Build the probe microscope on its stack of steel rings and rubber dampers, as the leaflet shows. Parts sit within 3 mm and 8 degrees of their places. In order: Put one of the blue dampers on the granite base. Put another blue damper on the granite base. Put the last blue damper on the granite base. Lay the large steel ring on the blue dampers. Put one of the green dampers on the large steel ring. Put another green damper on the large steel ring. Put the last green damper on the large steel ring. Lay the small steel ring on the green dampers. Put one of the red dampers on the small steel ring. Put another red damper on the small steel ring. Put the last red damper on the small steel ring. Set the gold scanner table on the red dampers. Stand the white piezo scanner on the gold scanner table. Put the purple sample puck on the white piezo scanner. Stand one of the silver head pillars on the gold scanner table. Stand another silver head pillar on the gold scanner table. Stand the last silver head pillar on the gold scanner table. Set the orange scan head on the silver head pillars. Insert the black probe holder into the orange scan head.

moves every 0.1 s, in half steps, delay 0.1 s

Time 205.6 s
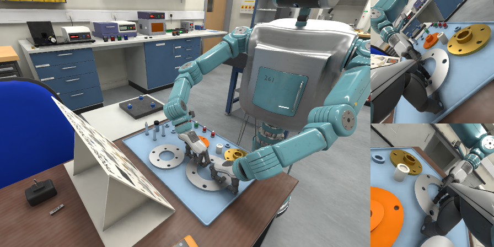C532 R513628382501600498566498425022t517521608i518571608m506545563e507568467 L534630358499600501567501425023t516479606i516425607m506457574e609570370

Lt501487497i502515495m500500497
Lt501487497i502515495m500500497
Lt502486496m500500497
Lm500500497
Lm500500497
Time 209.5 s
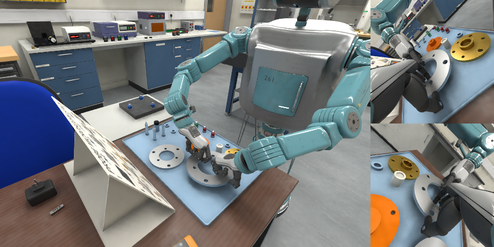C532 R514622382501600499566499425022t517521608i518571608m506545563e506566468 L535622358500600500566500425021t517477607i516427608m507455563e612571368

R503474504 L505470503
R503472506 L507470505
R505472507 L507470507
R505474509 L507470507
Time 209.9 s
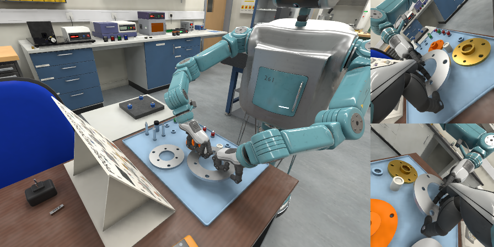C532 R514617383501600499566499425022t516521608i518572608m506545563e504564469 L535617359500600500567500425021t517478607i517427608m507455562e613571366

R508476511 L507472509
R508476511 L510474511
R510478511 L512474510
R510478511 L509476509
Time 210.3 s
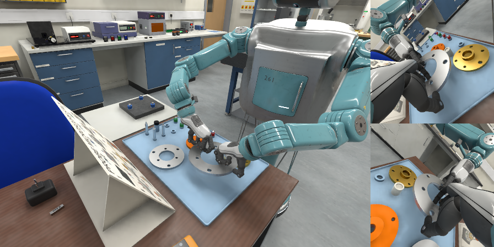C532 R515612385501600499566499425022t516521608i518572608m506545563e503562472 L537613360500600500566500425021t517478607i517427608m507455562e616572365

R508480511 L509478509
R507482509 L509480509
R507486507 L509482507
R505488507 L507484505
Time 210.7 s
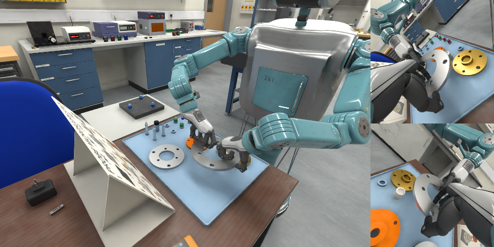C532 R517609386501600499566499425022t516521608i518572608m506545563e501561474 L538609362500600500566500425021t517478607i517427608m507455562e618573364

R503492506
L502492502
hold
hold
hold
